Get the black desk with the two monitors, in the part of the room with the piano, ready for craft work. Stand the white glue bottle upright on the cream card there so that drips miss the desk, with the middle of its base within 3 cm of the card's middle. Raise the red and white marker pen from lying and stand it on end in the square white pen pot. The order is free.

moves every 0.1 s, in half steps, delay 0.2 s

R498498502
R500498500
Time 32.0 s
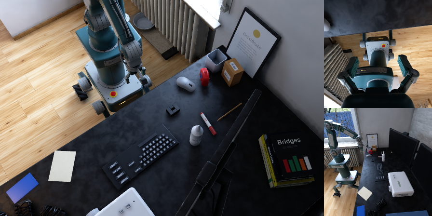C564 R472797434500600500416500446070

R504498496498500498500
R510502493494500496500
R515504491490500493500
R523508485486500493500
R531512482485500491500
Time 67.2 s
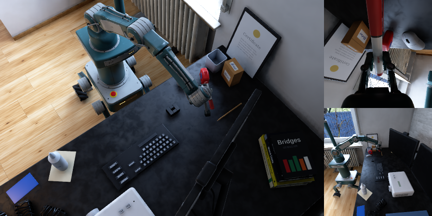C564 R557820433535572560409542502015

R507472545527516492500
R507476545527516492500
R507476545527518492500
R507480545526518494500
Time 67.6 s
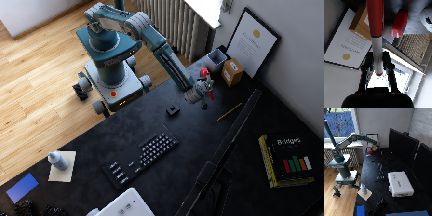C564 R558815442546557568413545522015

R507484545524518493500
R507484543524520493500
R507484543524520493500
R509484545522520493500
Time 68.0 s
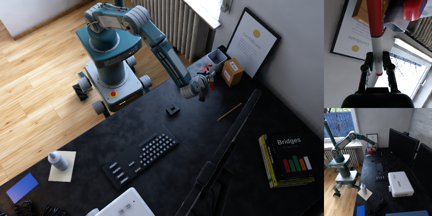C564 R560811452558542570420543541015

R511486545522522493500
R511488543522522495500
R511490543522522495500
R513492543520524495500
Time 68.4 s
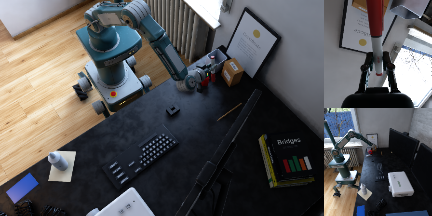C564 R563809461571527565430537561015

R513494543520526497500
R513494543520524497500
R513494543518524497500
R513498543518526497500
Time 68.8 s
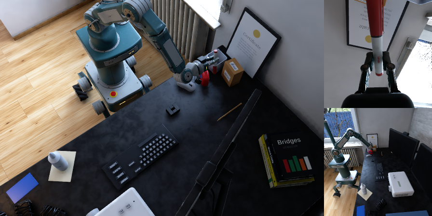C564 R566808470582516555443527577015

R513500545518528497500
R513502543516526499500
R511502543516526499500
R510502539514526499500
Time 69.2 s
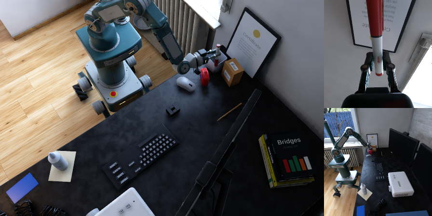C564 R570809481592507538462515591015

R510504535512524501500
R508504533510520501500
R506504530508518500500
R509504525506516500500
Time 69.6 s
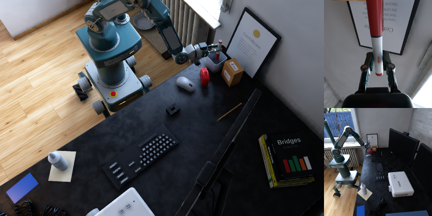C564 R573810488597505523477507597015

R507504520506514500500
R505504518506510500500
R503504516504508500500
R501506510502506500500
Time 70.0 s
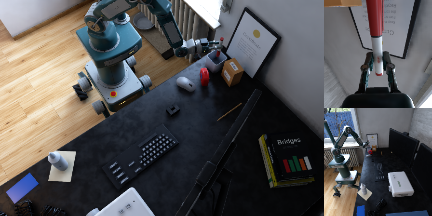C564 R574812493599505512488502599015

R500504508
R500502504
R500500502
hold
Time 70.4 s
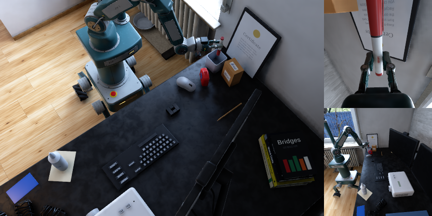C564 R575814495599505509491501600015

hold
R498502502
R498508502
R496518500
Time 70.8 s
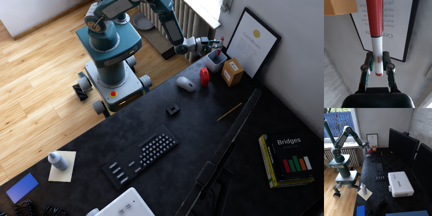C564 R576814495599505509491501600015

R494526500
R494536500
R492540500
R492542500
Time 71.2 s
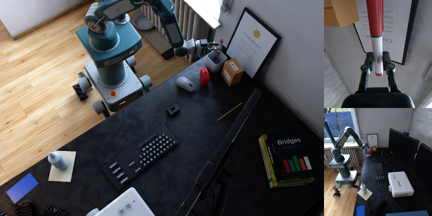C564 R575821495599505509491501600015

R494542500
R496538498
R496532498
R496522500
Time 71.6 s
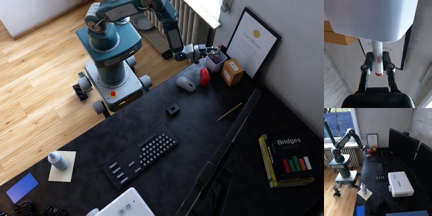C564 R574830495599505509491501600015

R498512502
hold
hold
hold
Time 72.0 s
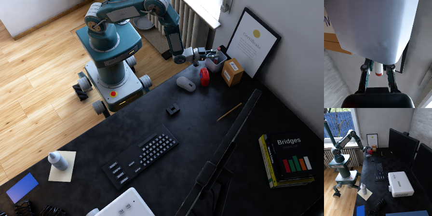C564 R574834495599505509491501600015

R496498500
R498504500
R498508500
R498506500
R498504500
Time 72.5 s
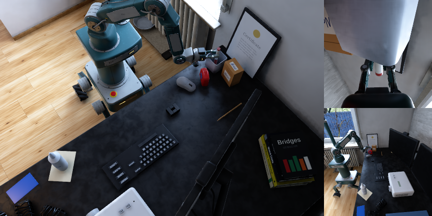C564 R574835495599505509491501600015

R498504502
R496502502
R496500502
R498500502
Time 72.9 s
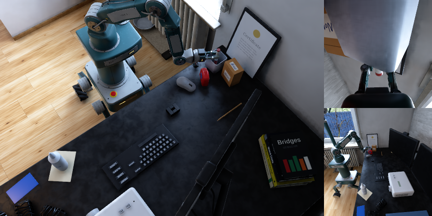C564 R574837495599505509491501600015

R500500500
R498500500
R498500500
R498500502
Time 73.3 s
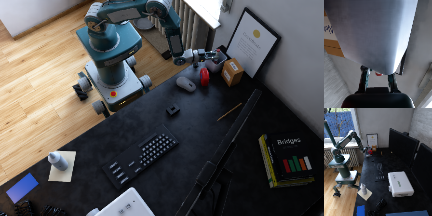C564 R574838495599505509491501600015

R498500502
hold
R498500500
R498500500
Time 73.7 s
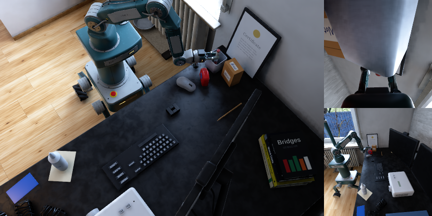C564 R574838495599505509491501600015

R498502500
hold
R498496500
hold
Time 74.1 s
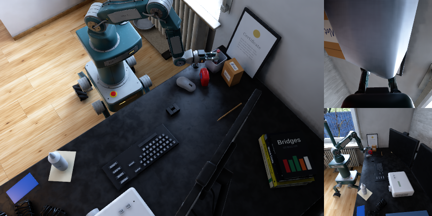C564 R575839495599505509491501600015

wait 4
R498496502500500500514
R498496502500500500508
hold
hold
R498496500500500500518
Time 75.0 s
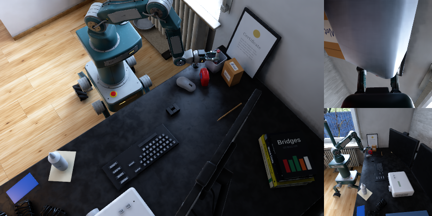C564 R575839495599505509491501600023

hold
hold
hold
hold
